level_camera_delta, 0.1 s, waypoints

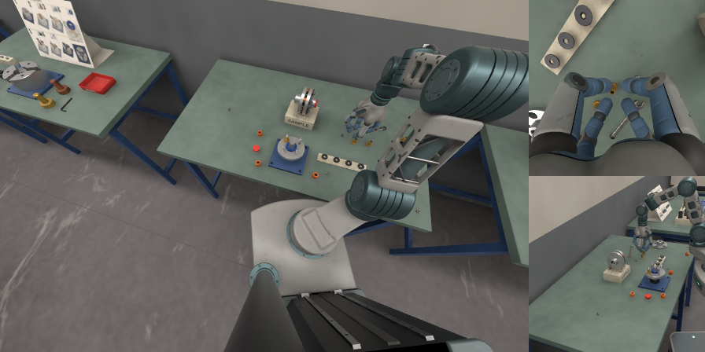R 386 594 483, -1 100 -1, 30 1 95, 27, tips 0 -23 157, 23 0 157, 0 23 158, -23 0 158. Base. Camera 684, 0 91 42, 100 0 0

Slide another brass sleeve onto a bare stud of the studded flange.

R526522503500500499501t500500500i500500500m500500500r500500500 B500500500
